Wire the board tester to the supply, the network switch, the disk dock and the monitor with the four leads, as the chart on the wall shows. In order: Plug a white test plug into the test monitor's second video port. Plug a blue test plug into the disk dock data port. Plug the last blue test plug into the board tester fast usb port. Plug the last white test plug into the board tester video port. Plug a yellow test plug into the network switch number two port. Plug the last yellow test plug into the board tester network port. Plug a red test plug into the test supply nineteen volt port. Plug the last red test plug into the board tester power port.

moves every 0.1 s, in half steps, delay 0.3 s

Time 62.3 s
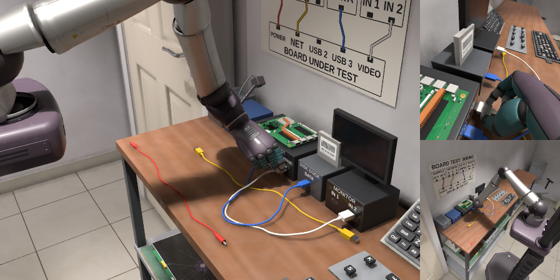C528 R533649490542590515543495410006t515533623i515562624m507545563r490543555l478542550e483532461

hold
hold
hold
hold
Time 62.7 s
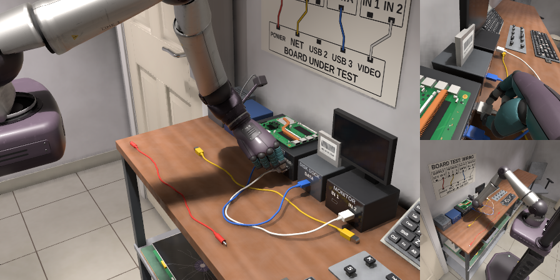C528 R534649490542590514541495409005t515534623i515562624m507545563r490543555l478542550e483533461

R507500506
R511500508
R513500509502502498500
R514498511
R514498509502504500500
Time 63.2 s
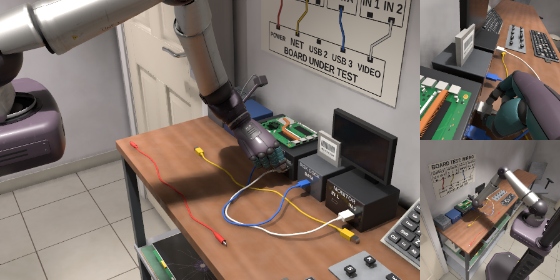C528 R534649491542590514541495409005t515534623i515562624m507545563r490543555l478542550e483533461

R513498509500502500500t507527488i506470486
R511498508
hold
hold
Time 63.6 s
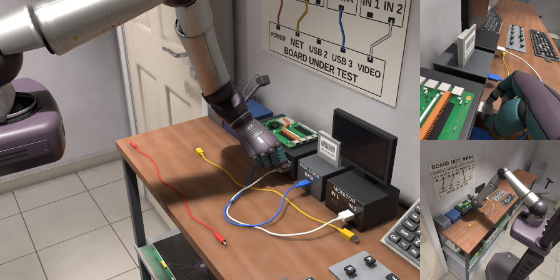C528 R535649491542590513539495408005t513534623i515562624m507545563r490543555l478542550e483534462

R504498503502496498500
R498498498502490498500t509527488
R495498495502488498500
R491498492500486498500
R491498492
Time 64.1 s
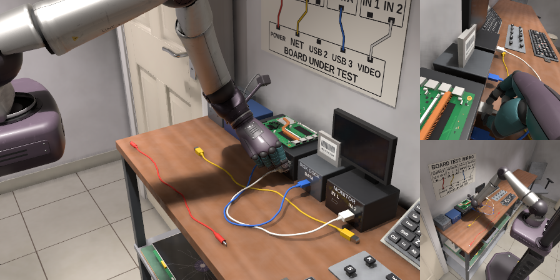C528 R535649491541590513539495408005t513534623i515562625m507545563r490543555l478542550e483534462

hold
hold
hold
hold
